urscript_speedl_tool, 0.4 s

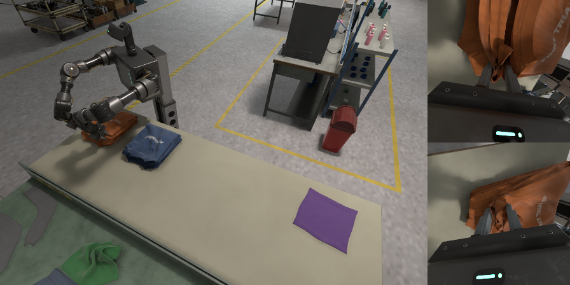R -926 1121 1235, 30 88 37, 36 -46 81, 32. L -745 1122 1139, 15 88 45, 39 -47 79, 28. Base. Camera 2016, 1 72 70, 100 -2 0

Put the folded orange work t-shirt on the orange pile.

speedl(in_tool([-0.010, 0.017, -0.095, 0.46, 0.01, -0.02]), a=5) # right
rq_move(188) # right
speedl(in_tool([0.005, 0.017, -0.095, 0.47, 0.00, 0.02]), a=5) # left
rq_move(188) # left
set_base([0.000, 0.000, 0.000])
